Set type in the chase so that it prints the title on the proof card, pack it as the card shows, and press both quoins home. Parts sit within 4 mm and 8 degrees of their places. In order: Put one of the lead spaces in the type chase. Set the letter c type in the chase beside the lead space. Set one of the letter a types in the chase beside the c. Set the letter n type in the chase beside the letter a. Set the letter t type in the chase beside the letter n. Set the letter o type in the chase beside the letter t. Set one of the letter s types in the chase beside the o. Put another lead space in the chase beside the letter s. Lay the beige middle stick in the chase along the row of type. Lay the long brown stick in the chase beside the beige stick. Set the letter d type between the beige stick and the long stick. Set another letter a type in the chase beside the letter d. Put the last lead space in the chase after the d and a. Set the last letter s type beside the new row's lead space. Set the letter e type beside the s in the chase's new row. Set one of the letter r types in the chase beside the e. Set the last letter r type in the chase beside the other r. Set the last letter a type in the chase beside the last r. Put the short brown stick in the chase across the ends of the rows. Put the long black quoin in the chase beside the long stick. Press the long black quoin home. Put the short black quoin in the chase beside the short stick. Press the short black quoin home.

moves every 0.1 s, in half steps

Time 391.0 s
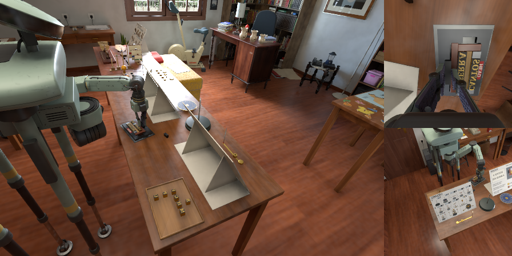C537 R436677494499600501423500437013e348619478

R502502498
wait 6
R500502498
R500504500
R500506500
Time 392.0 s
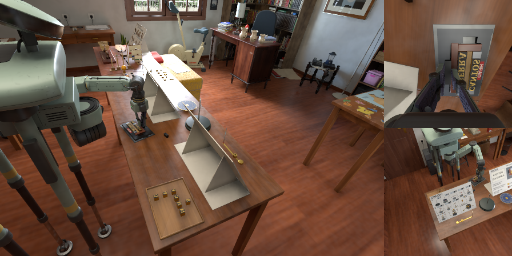C537 R436678494499600501423500437013e348620478

hold
R500502500
R500502500
hold
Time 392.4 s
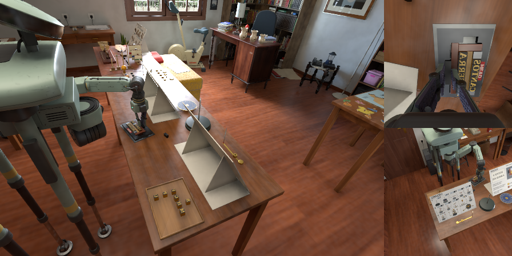C537 R436679494500600501423500437013e348620478

hold
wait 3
R502500500500500500514
R502500500500500500504
R502500502
